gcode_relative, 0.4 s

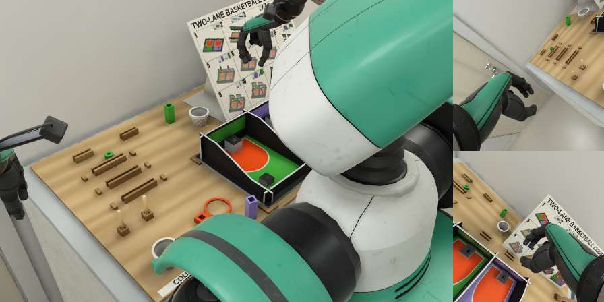R 557 -373 218, 1 0 -100, 99 17 1, 26, tips 15 26 124, 24 67 126, 6 68 125, -10 40 66, -22 39 60. L 444 279 243, 0 0 -100, -94 34 -1, 24, tips 15 -27 124, 24 -67 125, 6 -66 125, -10 -40 66, -22 -40 59. Base. Camera -110 368 707, 57 -54 -62, -69 -72 0

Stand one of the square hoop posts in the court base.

T1 G91 G1 X9.9 Y-18.7 Z8.3 A0.1 B0.3 C-8.3 S25.6
T2 G91 G1 X0.0 Y0.0 Z0.0 A0.0 B0.0 C0.0 S24.5
